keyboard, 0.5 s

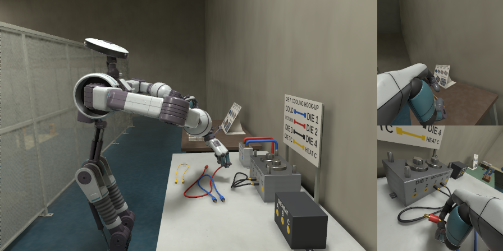R 184 540 1544, 17 98 13, 39 5 -92, 0, tips 24 45 133, 27 68 135, 9 55 79. L 56 307 2208, 50 83 25, -30 44 -84, 9, tips 24 -37 133, 26 -79 135, 9 -54 93. Base. Camera 619, -1 19 98, 100 3 0

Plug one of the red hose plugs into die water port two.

R> d32 f19 s62 k2 e23 l1
